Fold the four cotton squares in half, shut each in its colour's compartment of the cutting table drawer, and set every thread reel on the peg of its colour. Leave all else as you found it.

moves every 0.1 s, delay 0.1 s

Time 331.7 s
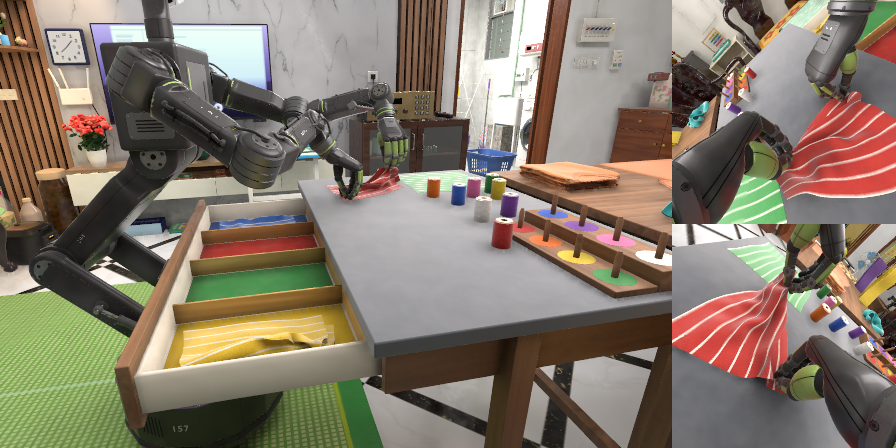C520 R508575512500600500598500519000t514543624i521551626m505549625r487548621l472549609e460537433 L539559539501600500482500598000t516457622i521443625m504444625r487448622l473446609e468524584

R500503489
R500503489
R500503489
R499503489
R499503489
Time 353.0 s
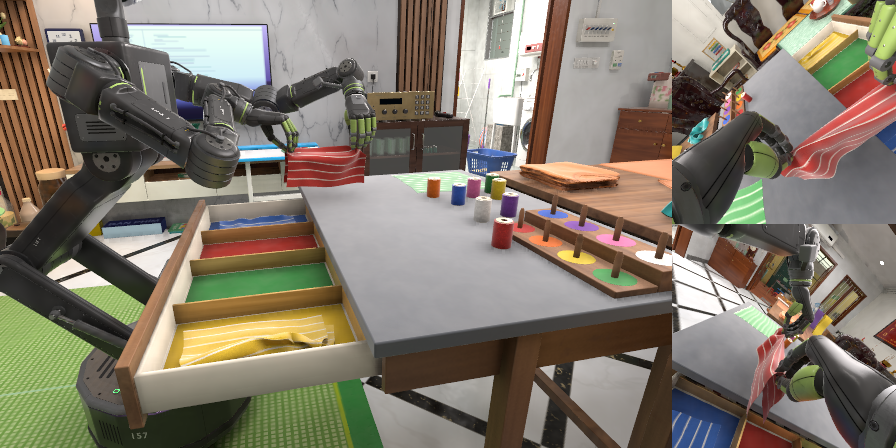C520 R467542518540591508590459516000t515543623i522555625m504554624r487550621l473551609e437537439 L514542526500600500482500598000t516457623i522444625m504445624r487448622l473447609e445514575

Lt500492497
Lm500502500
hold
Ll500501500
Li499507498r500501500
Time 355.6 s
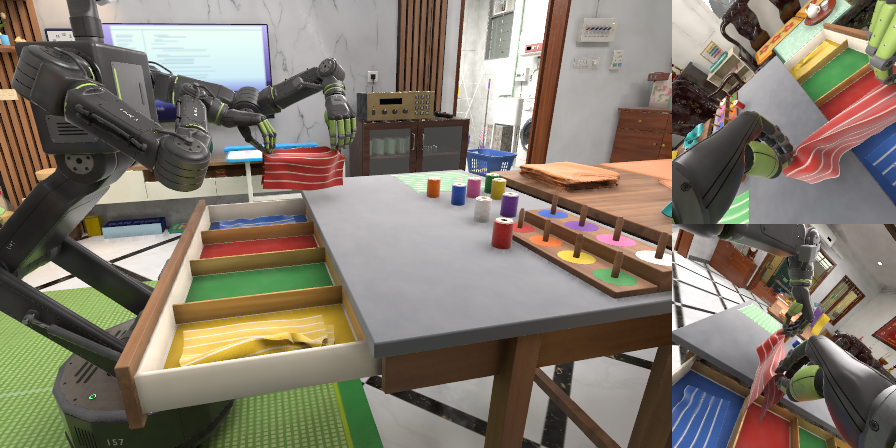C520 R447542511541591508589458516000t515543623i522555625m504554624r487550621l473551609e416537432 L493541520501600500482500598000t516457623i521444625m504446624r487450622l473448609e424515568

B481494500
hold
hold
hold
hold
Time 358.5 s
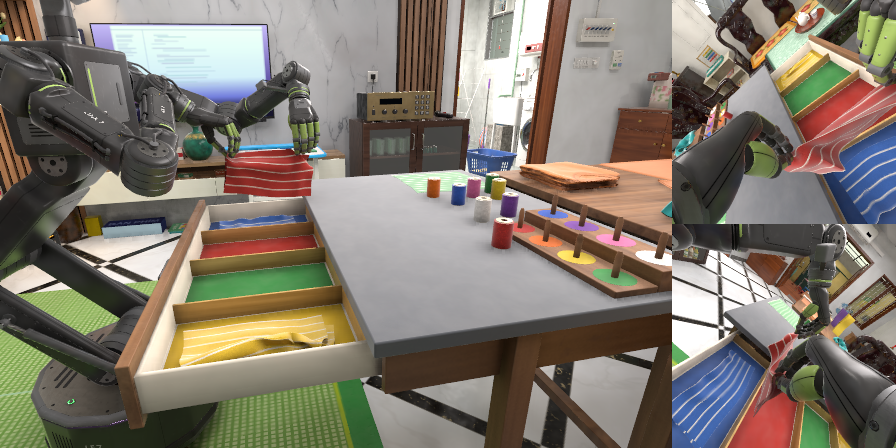C520 R425544508522597508590476537000t515543623i522555625m504554624r487550621l473551609e411537429 L472544517501600500482500598000t516457623i522444625m504447624r487450622l473449609e412529576

R479504499497492508500 L478506499
R480507499497492508500e502495496 L479508499
R483512499497493507500e503491492 L483512499
R486516499497494506500e500496493 L487517499
R489520501497494505500e497504495 L489521500
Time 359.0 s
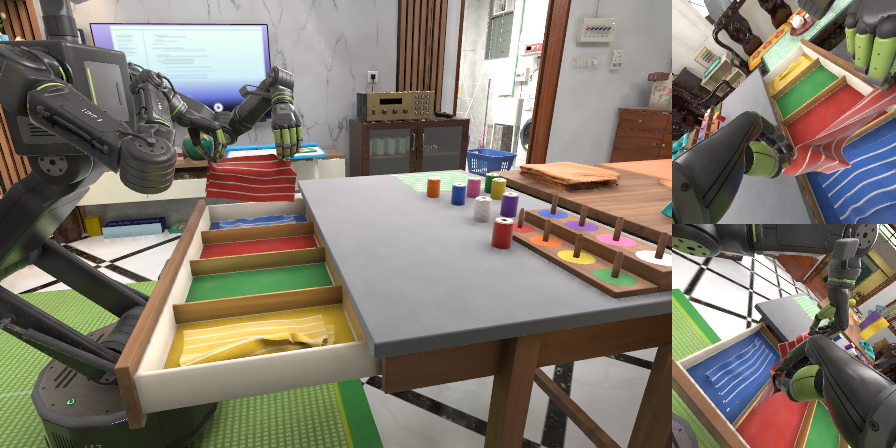C520 R415548508508600504586491551000t515544623i522556625m504554624r487550621l473551609e411536427 L461548516501600500482500598000t516457623i522444625m504447624r487450622l473449609e407536580

R491521501498495504500e495507496 L491521501
R494519501498497503500e495506496 L494519501
R496516501498498503500 L496516500
R496512501499498502500 L497512500
R497508501500498501500 L497508500
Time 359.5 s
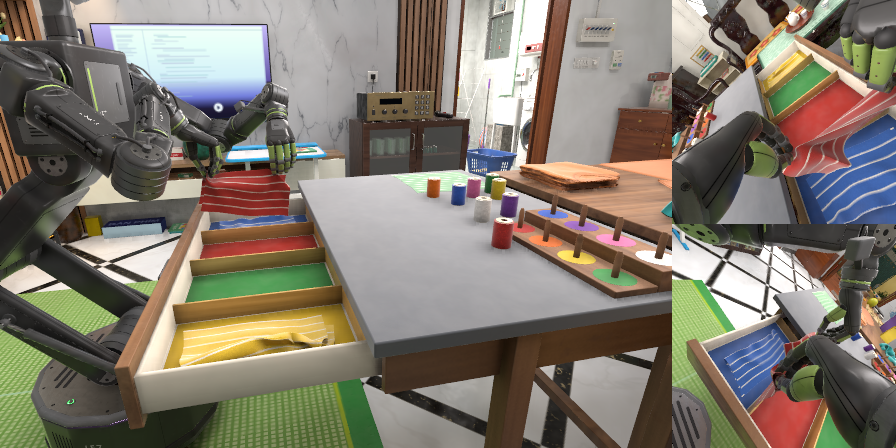C520 R411558508501600500582499557000t515544623i522556625m504554624r487550621l473551609e408539425 L458558516500600500482500598000t516457623i522444625m504447624r487450622l473449609e402542582

R498504500 L498504500
hold
hold
R499501500
hold
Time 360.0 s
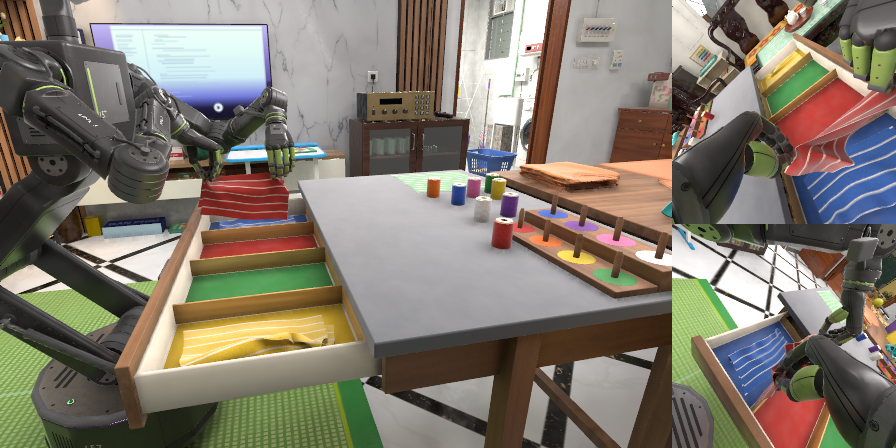C520 R411559508500600500581500558000t515544623i522556625m504554624r487550621l473551609e407539424 L457560516500600500482500598000t516457623i522444625m504447624r487450622l473449609e402542583

hold
hold
hold
hold
hold
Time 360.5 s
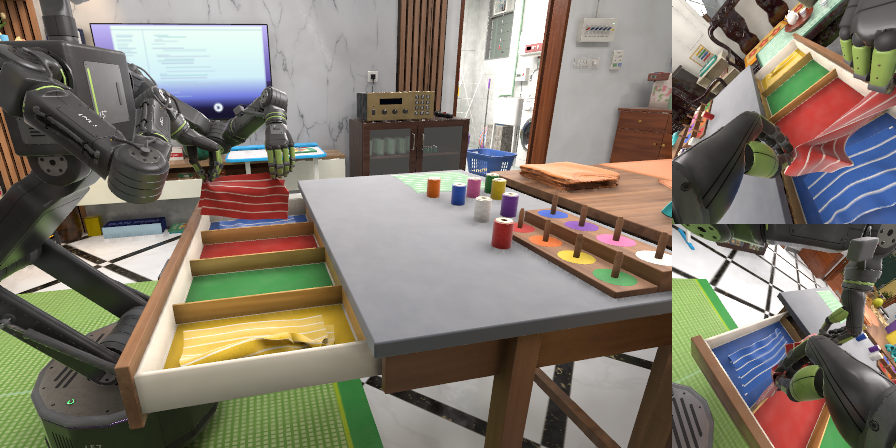C520 R411559508500600500581500558000t515544623i522556625m504554624r487550621l473551609e407539424 L457560516500600500482500598000t516457623i522444625m504447624r487450622l473449609e402542582

hold
hold
hold
hold
hold
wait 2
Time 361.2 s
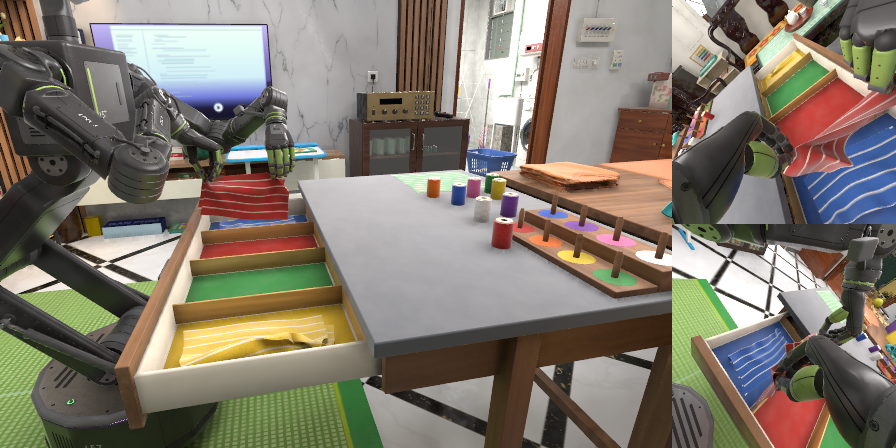C520 R411559508500600500581500558000t515544623i522556625m504554624r487550621l473551609e407539424 L457560516500600500482500598000t516457623i522444625m504447624r487450622l473449609e402542582

hold
hold
hold
hold
hold
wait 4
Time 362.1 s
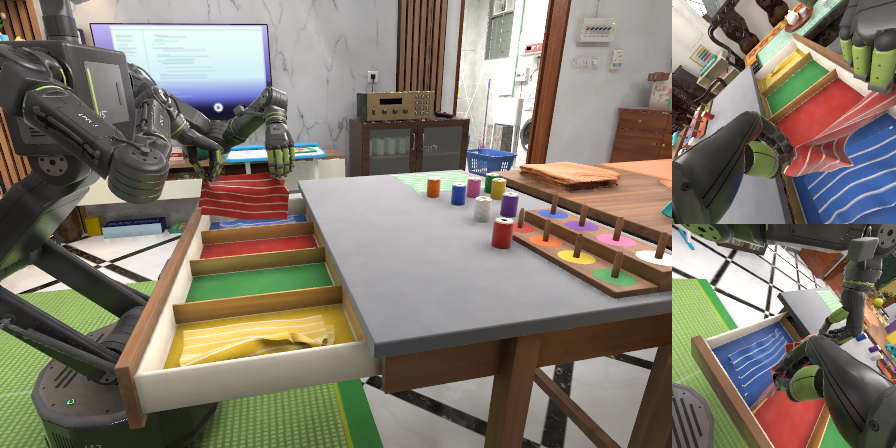C520 R411559508500600500581500558000t515544623i522556625m504554624r487550621l473551609e407539424 L457560516500600500482500598000t516457623i522444625m504447624r487450622l473449609e402542582

hold
hold
hold
hold
hold
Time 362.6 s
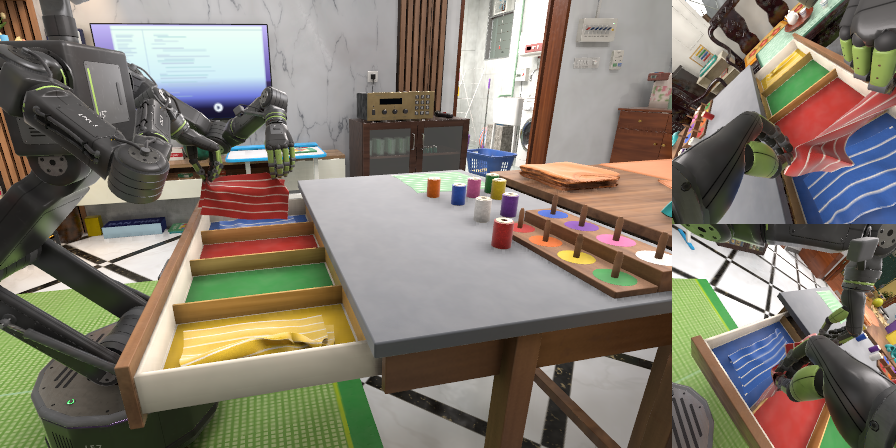C520 R411559508500600500581500558000t515544623i522556625m504554624r487550621l473551609e407539424 L457560516500600500482500598000t516457623i522444625m504447624r487450622l473449609e402542582

hold
hold
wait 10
R500503499 L500503499
R501505497 L500505498
R502508495 L501507496
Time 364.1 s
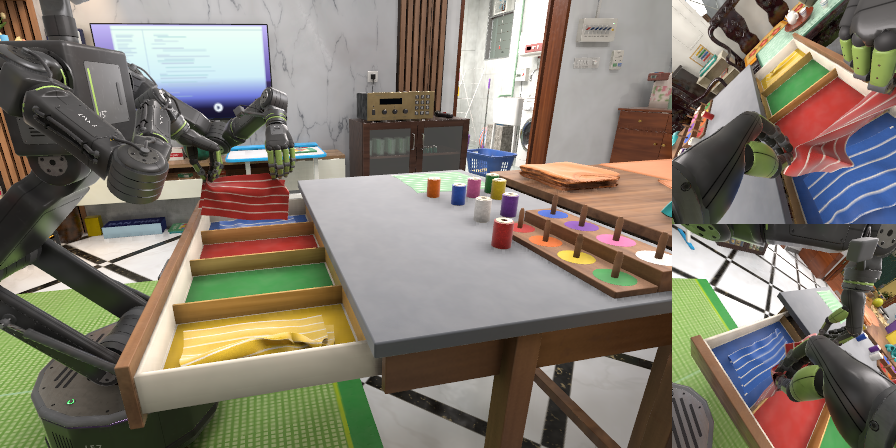C520 R411560508500600500581500558000t515544623i522556625m504554624r487550621l473551609e407540423 L457561516500600500482500598000t516457623i522444625m504447624r487450622l473449609e402543582

R503509494 L502509494
R505512493 L502512492
R505514492 L502514491m500501500
R504514491500501500500 L502514490501500500500
R504513489 L502513489
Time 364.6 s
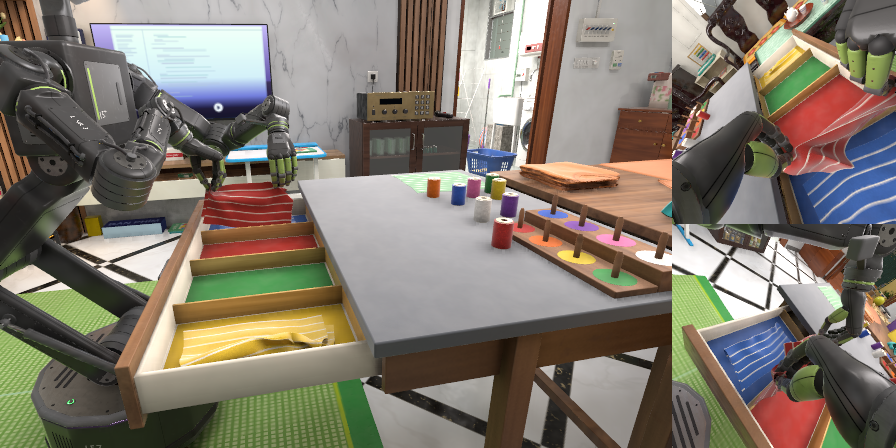C520 R414566504500600500582500558000t515544623i522555625m504554624r487550621l473551609e403541416 L459567512500600500482500598000t515457623i522444625m504448624r487450622l473449609e402544579

R504512487500500500500 L501511488t501491497r500501500
R503511487 L501510488
R503511487 L502510487
R503511487 L503510487
R502510487 L503509488500500499500
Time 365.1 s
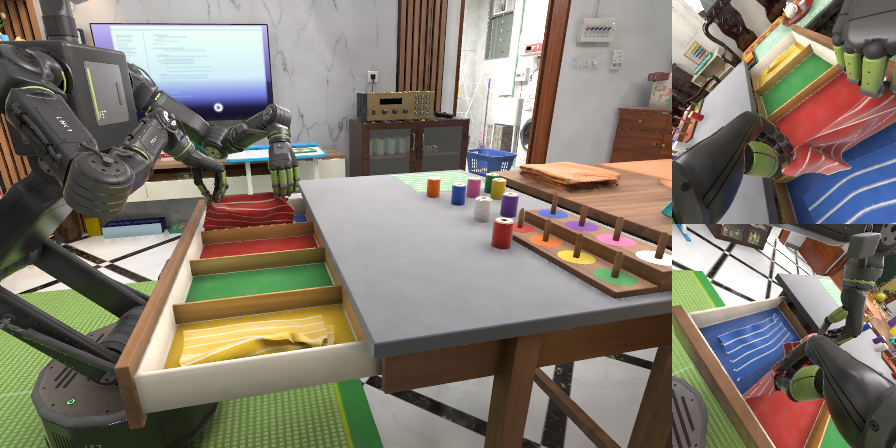C520 R416572496500600500582500558000t515544623i522555625m504554624r487550621l473551609e397541407 L460573505500600501482499598000t515457623i522444626m504448624r487451622l473449609e403545573

R501509487 L502509488
R501509486 L501510487
R502510486 L501510486
R503511487 L502510487
R503511488 L502511489
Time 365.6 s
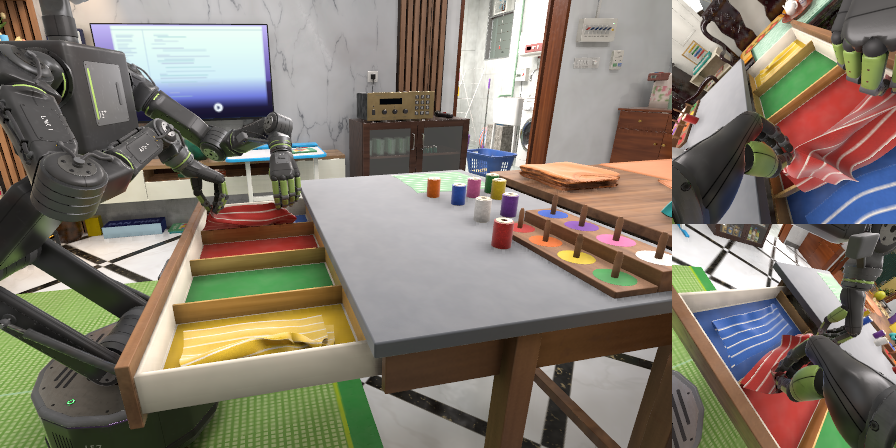C520 R417577489500600500582500558000t515544623i522555625m504554624r487550621l473551609e390539398 L462578497500600501482499598000t515456623i522444626m504448624r487451622l473449609e404546567

R502511489e493493488 L502513490
R502512489 L501514489
R502512490 L502513489
R501512490 L502512489
R501513490 L501511489
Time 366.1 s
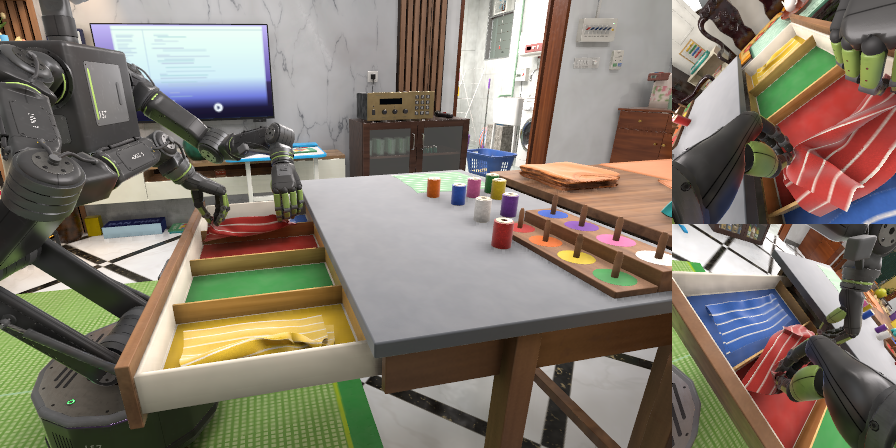C520 R419583482500600500582500558000t515544623i522555625m504554624r487550621l473551609e385536393 L463585491500600501482499598000t515456623i522444626m504448624r487451622l473449609e404546561

R502513490 L501511489
R501513490499500501500 L502511490
R501512490498500502500 L502511490
R502512490498500502500 L501511489
R502512490498500502500 L501512488e504495490
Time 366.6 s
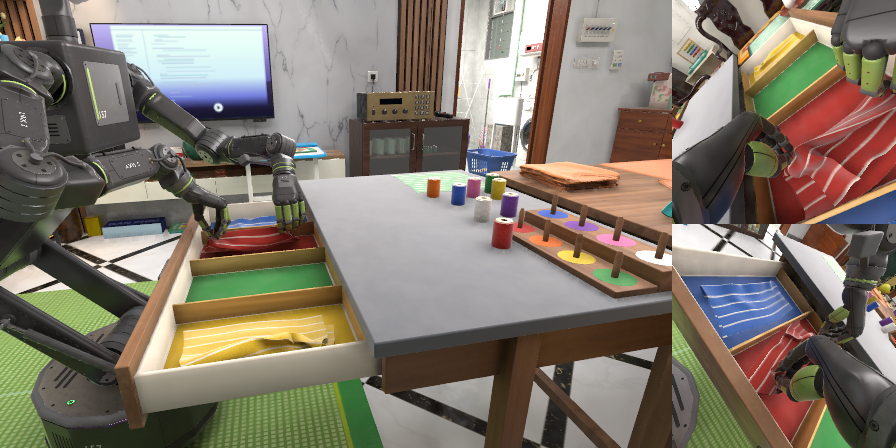C520 R420590476497600498582503558000t515544623i522555625m504554624r487550621l473551609e382535389 L464591485500600501482499598000t515456623i522444626m504448624r487451622l473449609e404546555

R502511489498500502500 L501511487e506492492
R503510489499500502500 L501510487e507491492
R503508487 L501508486e507490490
R503505487 L501507486e506489488
R502505487 L501505487e505490488
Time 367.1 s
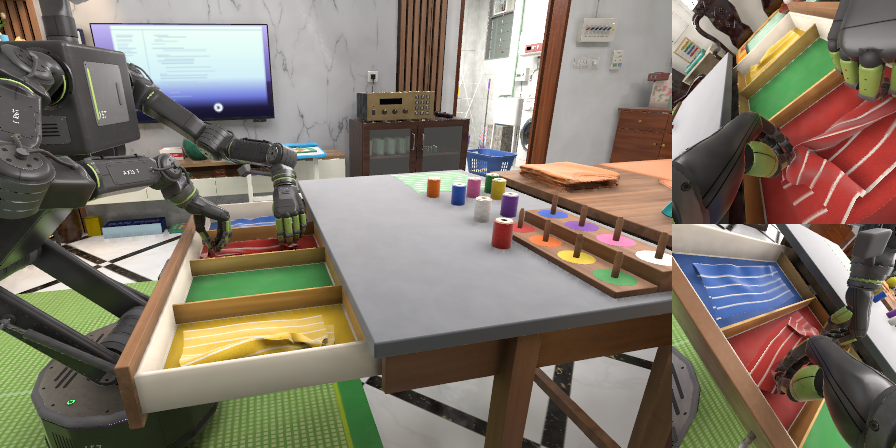C520 R422595469495600497581506558000t515544623i522555625m504554624r487550621l473551609e379532386 L465596477500600501482499598000t515456623i522444626m504448624r487451622l473449609e407541549

R502505489499500500500 L502505491e504492489
R501504492 L502503493e504493491
R500502495 L502502495e503494493
Le502496496
hold
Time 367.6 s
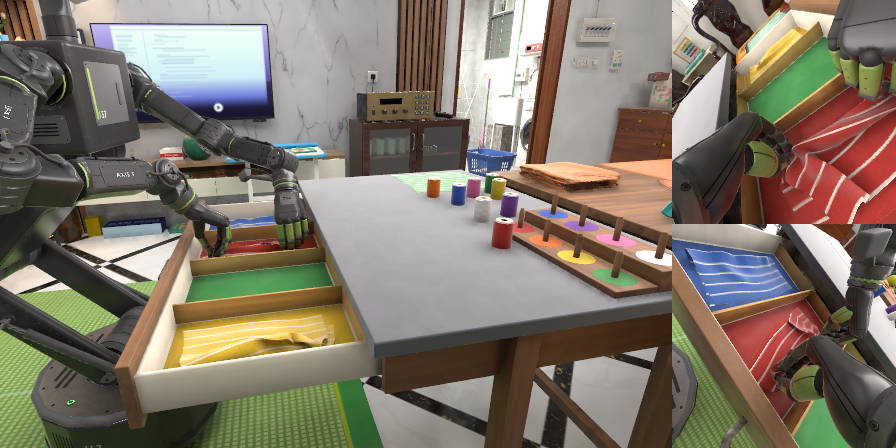C520 R422596465495600496581507558000t515544623i522555625m504554624r487550621l473551609e377530384 L466597473501600501482499598000t514456623i522444625m504448624r487451622l473449609e409538545

R499501500
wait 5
R500500502 L500501501
hold
L499500501
L499500501
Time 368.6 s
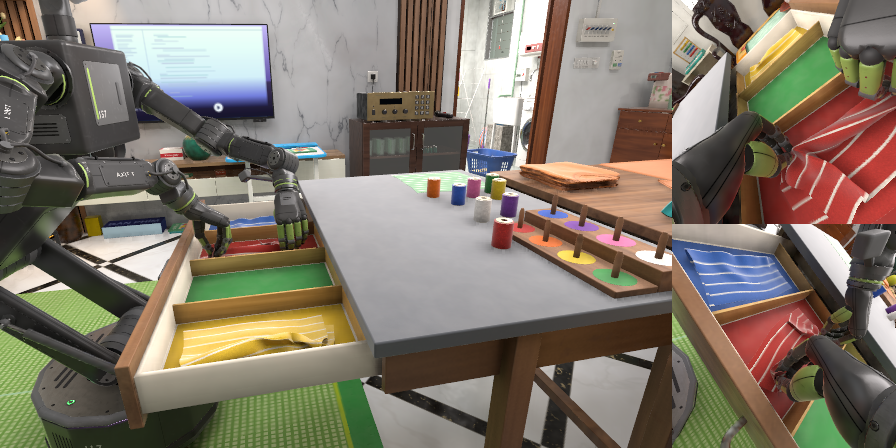C520 R423596465495600496581507558000t515544623i522555625m504554624r487550621l473551609e377530384 L467597473501600501482499598000t514456623i522444625m504448624r487451622l473449609e409538545

hold
hold
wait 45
R499499502500501500500 L500498503
R499496503 L499496505
R498494504500502500500 L499493506e505496511
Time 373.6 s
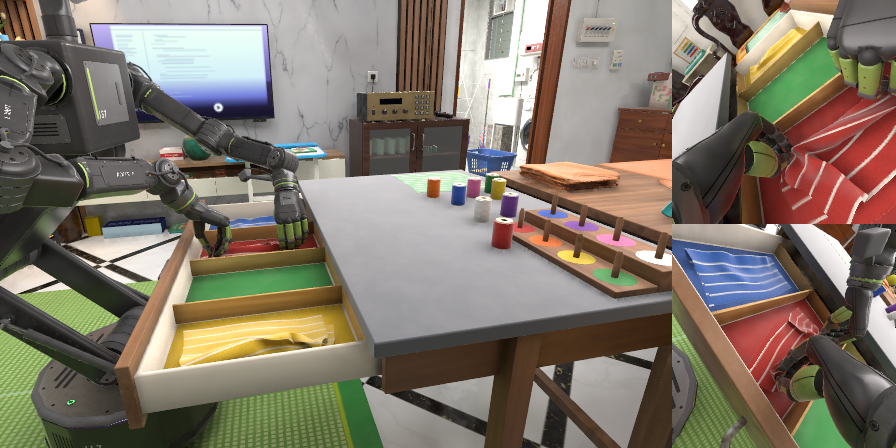C520 R423596465494600496582507557000t515544623i522555625m504554624r487550621l473551609e377530384 L467597474501600501482499598000t514456623i522444625m504448624r487451622l473449609e409538546

R498492505501503500500 L498490507e507493514
R498489507501504499500 L499487509e507492517
R498487508500504499500 L499485511499501501500e507491518
R498486509500504499500 L498486512e505493518
R498486511500504499500 L498486513e503495517
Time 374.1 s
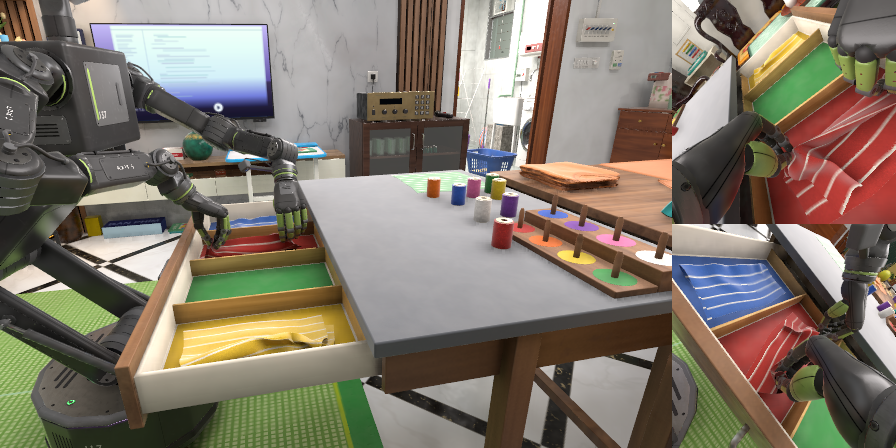C520 R422589469495600497585506552000t515544623i522555625m504554624r487550621l473551609e379531385 L466590478500600500483500598000t514456623i522444625m504448624r487451622l473449609e412534556

R498487512500504499500 L497487511e502496515
R498487513501503499500 L498487510e501495512
R498488514501503499500 L499488510
R498489515500504499500 L499488511
R498489515500504499500 L498489512
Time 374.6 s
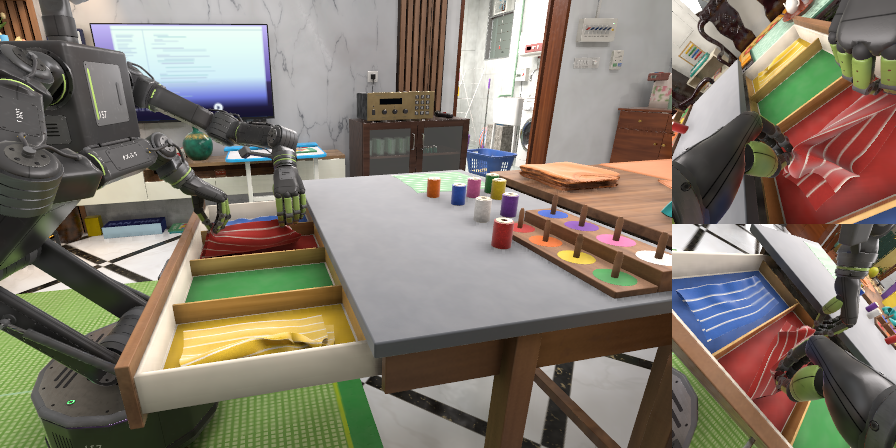C520 R421582475497600499589503545000t515544623i522555625m504554624r487550621l473551609e384535391 L465582484500600500483500599000t514456623i522444625m504448624r487451622l473449609e413533563

R498488515501503498500 L497488513
R497488514500503498500 L498489513
R497488514500504499500 L498490512
R498489516 L498490512
R498491517500502499500e516503518 L498491513
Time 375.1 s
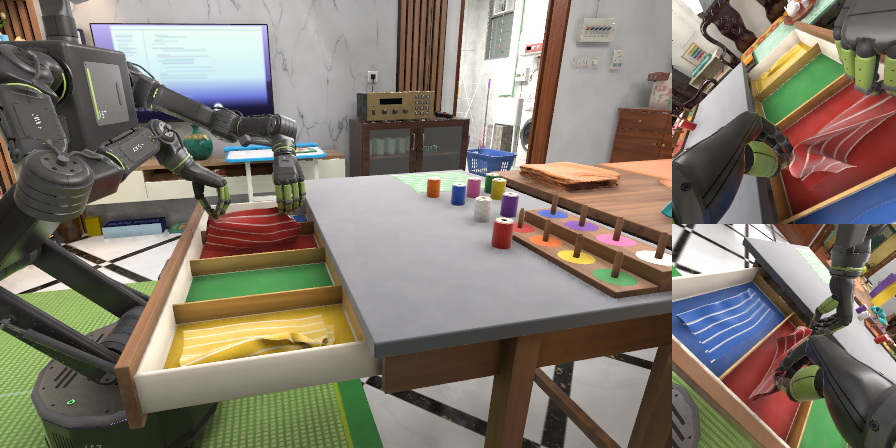C520 R421575483499600500592501539000t515544623i522555625m504554624r487550621l473551609e391539399 L464576490500600500483500599000t514456623i522444625m504448624r487451622l473449609e412531570

R498494517500503499500e515504519 L498493514
R497496517500503500500e513506520 L497495514
R497496517500502500500e512507521 L497496514e497502511
R496497518500502500500e512507522 L498496514
R496498518500502500500 L498496513
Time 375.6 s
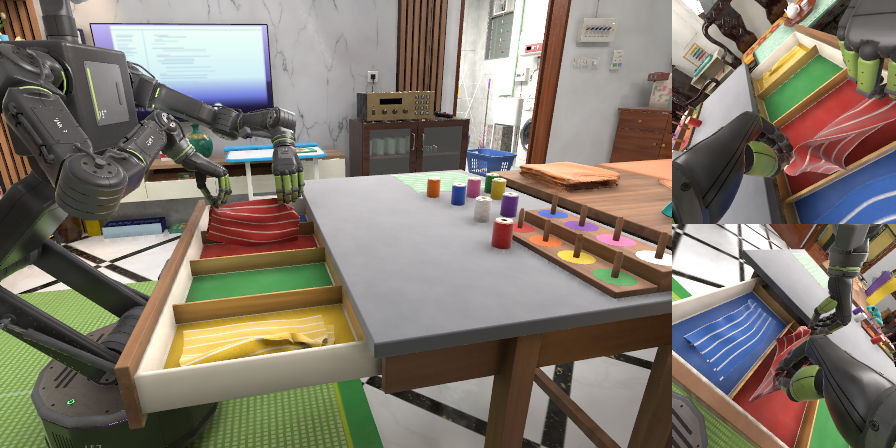C520 R420572493500600500594500535000t515544623i522555625m504554624r487550621l473551609e398542410 L464572498500600500483500598000t514455623i522444625m504448624r487451622l473449609e411531577

R496497518500502500500 L498496513
R496497517500502500500 L497497511
R497497515 L498498510
R498498510 L499499507
R499499506500501500500 L499500505
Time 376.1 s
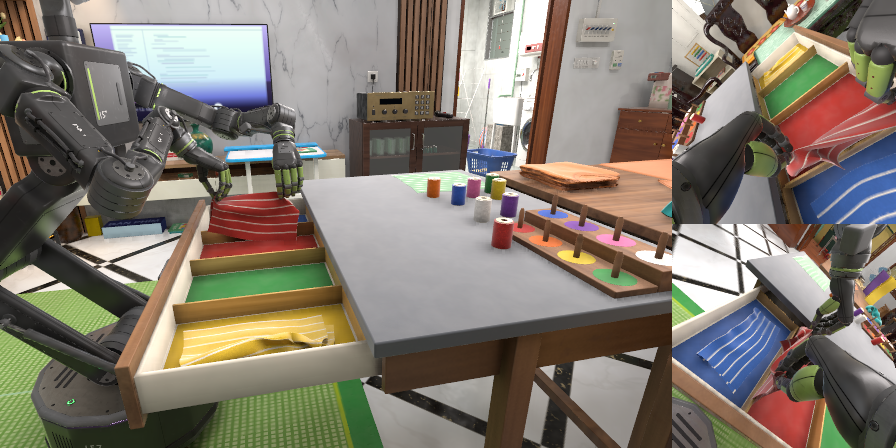C520 R418570502500600500595500532000t515544623i522555625m504554624r487550621l473551609e402545421 L463570504500600500483500599000t514455623i522444625m504448624r487451622l473449609e410531581

R499500503
hold
R499501500
hold
L500500500
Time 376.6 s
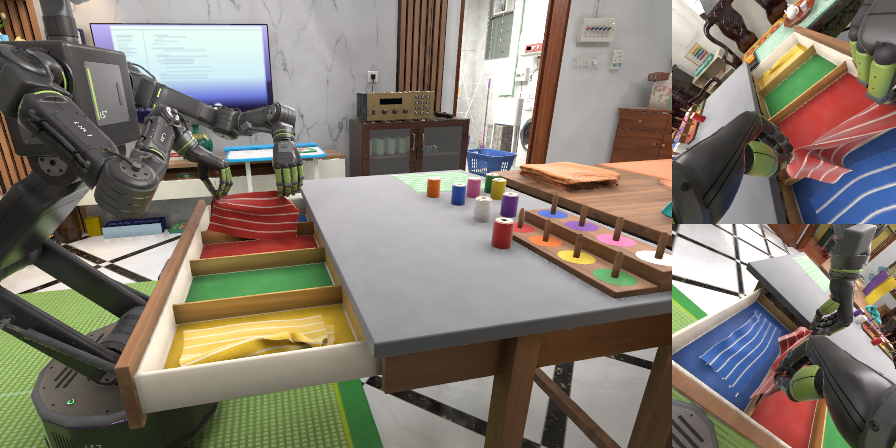C520 R418569503499600500595500531000t515544623i522555625m504554624r487550621l473551609e402545422 L463570505500600500483500599000t513455623i522444625m504448624r487451622l473449609e410531582

hold
hold
hold
R499501499
hold
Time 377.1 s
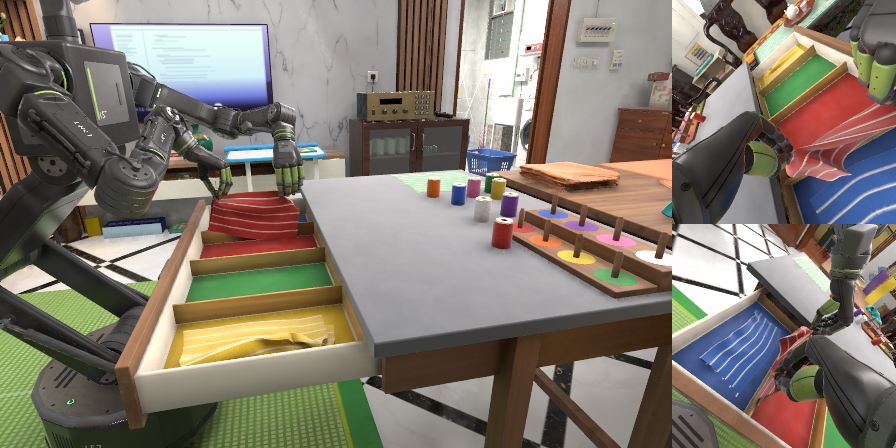C520 R418569503499600500595500531000t515544623i522555625m504554624r487550621l473551609e402545422 L463570505500600500483500599000t513455623i522444625m504448624r487451622l473449609e410531582

hold
hold
hold
hold
hold
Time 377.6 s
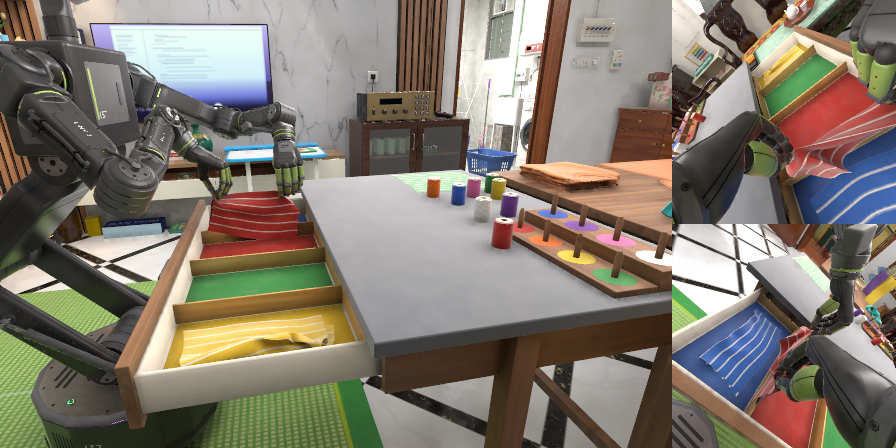C520 R418569503499600500595500531000t515544623i522555625m504554624r487550621l473551609e402545422 L463570505500600500483500599000t513455623i522444625m504448624r487451622l473449609e410531582

hold
hold
hold
hold
hold
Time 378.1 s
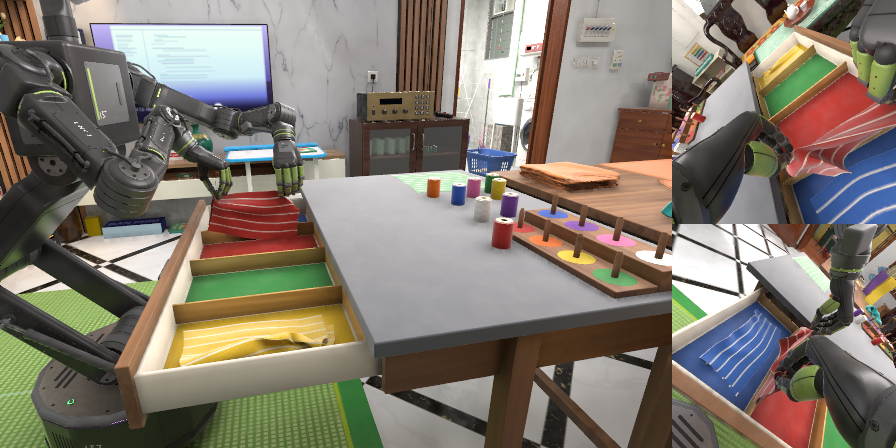C520 R418569502499600500595500531000t515544623i522555625m504554624r487550621l473551609e402545422 L463570505500600500483500599000t513455623i522444625m504448624r487451622l473449609e410531582

hold
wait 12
R499502499 L499500500500500498500
R499504499 L499500500500500496500
R499506498500500499500 L498501499501499495500
R500507498 L498502498501499494500
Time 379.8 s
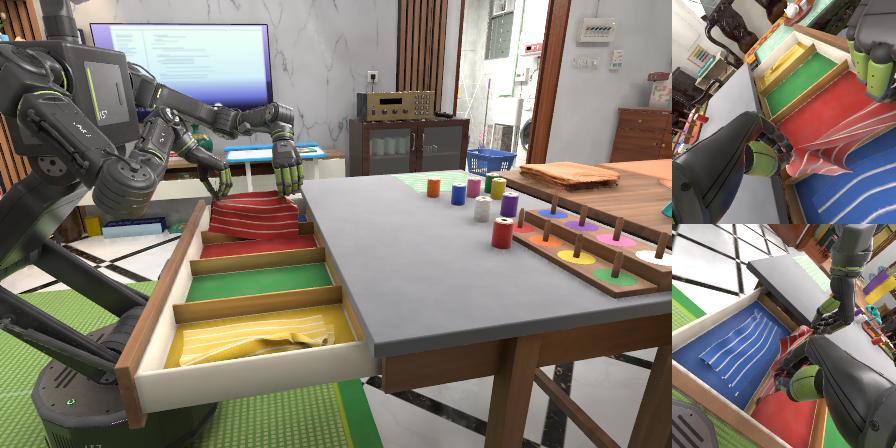C520 R418571502500600500595500531000t515544623i522555625m504554624r487550621l473551609e401546421 L463570505505600501482500598000t513455623i522444625m504448624r487451622l473449609e409531583

R500509497 L499502498502500492500
R499510496 L499503498502500490500
R499510494 L498503497502500490500
R499509493 L498504496501500490500
R500507492 L499504496501500490500
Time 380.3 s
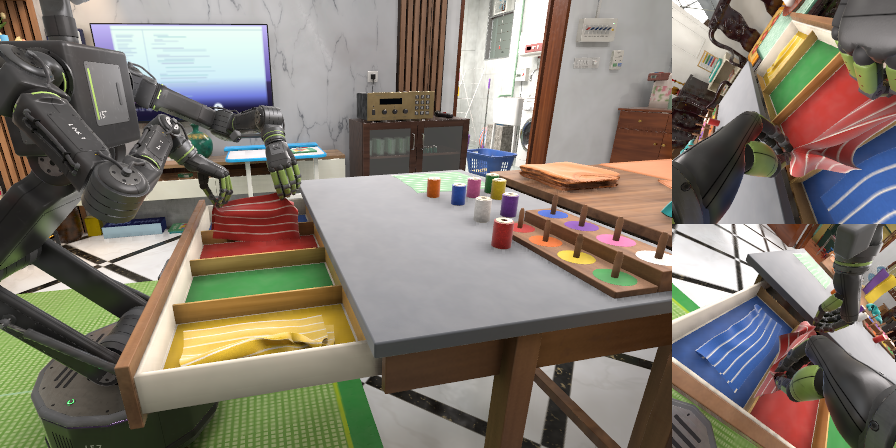C520 R418575499500600500595500531000t515544623i522556625m504554624r487550621l473551609e398547417 L463571503522597504482500598000t513455623i522444625m504448624r487451622l473449609e407533586

R500506490 L500504496502500491500
R501506491 L500503496502500491500
R501505492 L499503497501500493500
R500504494 L499503499501500495500
R500503496e501495495 L499503499501500496500
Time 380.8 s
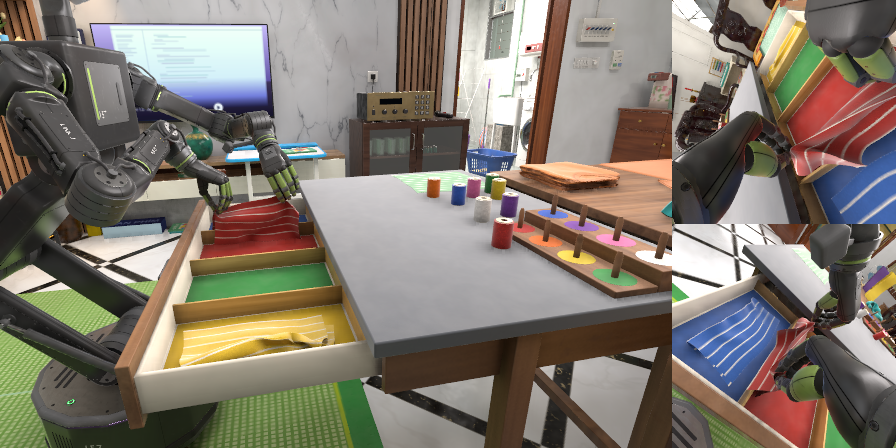C520 R419578495500600500595500531000t515544623i522556625m504554624r487550621l473551609e395546411 L464573502536593506482500598000t513455623i522445625m504448624r487451622l473449609e405535586

L500502499
hold
hold
Li499508498
hold
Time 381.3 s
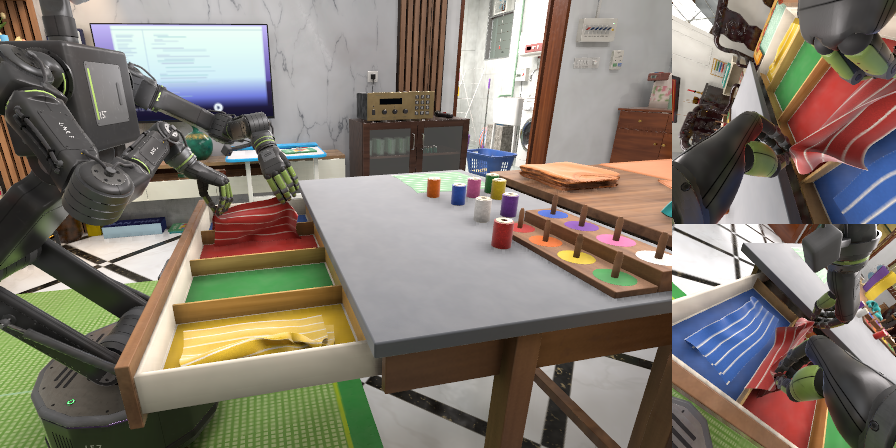C520 R419578494500600500595500531000t515544623i522556625m504554624r487550621l473551609e396545410 L464573501537593507482500598000t513455623i522445625m504448624r487451622l473449609e405535586

hold
Lt504491497m501501500r500501500l500501500
Li499508497
hold
Lm500502499
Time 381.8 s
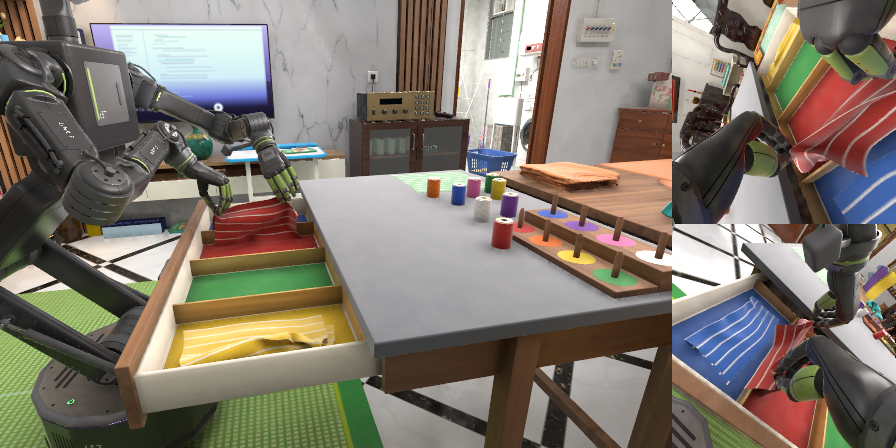C520 R419578494500600500595500531000t515544623i522556625m504554624r487550621l473551609e396545411 L464573501537593507482500598000t513455623i522445626m505448624r487452622l473450609e405535586

hold
hold
hold
hold
hold
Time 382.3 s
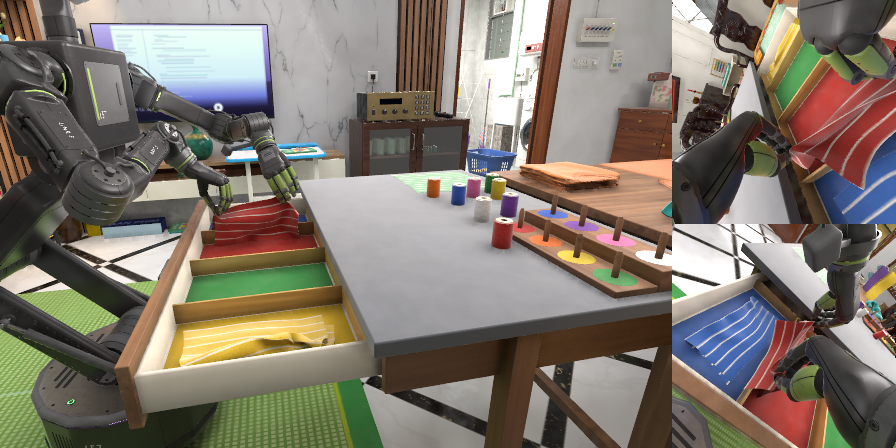C520 R419578494500600500595500531000t515544623i522556625m504554624r487550621l473551609e396545411 L464573501537593507482500598000t513455623i522446626m504449624r487452622l473450609e405535586

hold
hold
hold
hold
hold
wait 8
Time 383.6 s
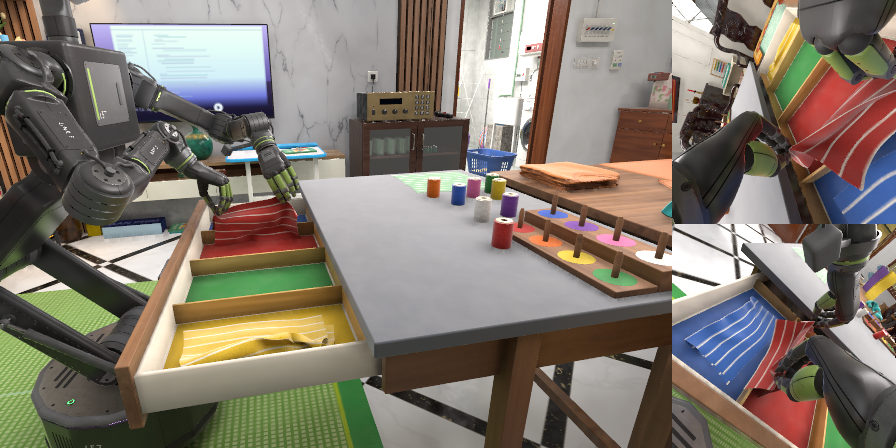C520 R419578494500600500595500531000t515544623i522556625m504554624r487550621l473551609e396545411 L464573501537593507482500598000t512455623i522446626m504449624r487452622l473450609e405535586

hold
hold
hold
hold
hold
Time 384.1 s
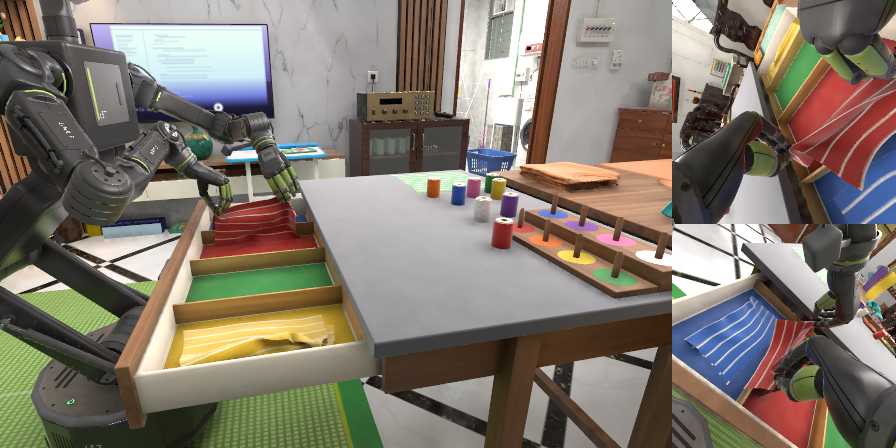C520 R419578494500600500595500531000t515544623i522556625m504554624r487550621l473551609e396545411 L464573501537593507482500598000t512455623i522446626m504449624r487452622l473450609e405535586

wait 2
R499501499500499500500 L500501499500500502500
R499501497 L500502498499500504500
R499502495500499500500 L501502495499500506500
R499503494 L501502493499500507500
R500503492500498500500 L502503491498500509500
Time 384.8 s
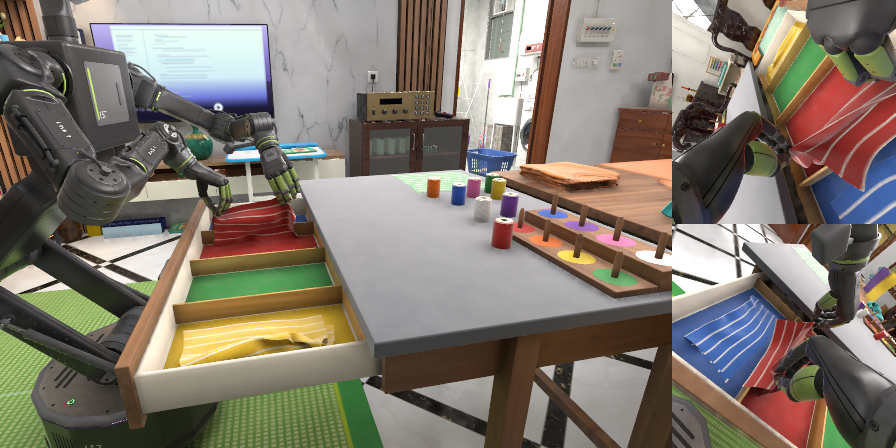C520 R419579492500600500595500533000t515544623i522556625m504554624r487550621l473551609e394544408 L464574499529595505482500598000t512455623i522446626m504449624r487452622l473450609e407535583

R500503490 L502504490497500511500
R500504490499497500500 L502505489498500511500
R501505490499497500500 L502507489498500510500
R501506490500497501500 L501508490498500507500
R501507490500497501500 L501509491499500505500
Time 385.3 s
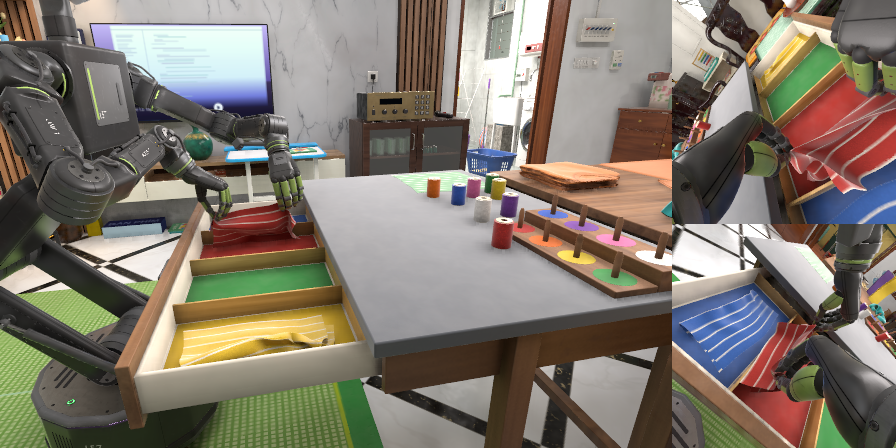C520 R420581487500600500593500538000t515544623i522555625m504554624r487550621l473551609e391541401 L465577493511599502482500598000t512455623i522446626m504449624r487452622l473450609e410534574

R501507490499496501500 L501510491499500504500
R500507489499496501500 L501510490499500504500t504492497
R500507490500497501500 L501509490499500504500
R500508491500497501500 L501508490499500504500
R500509492499496501500 L501509491
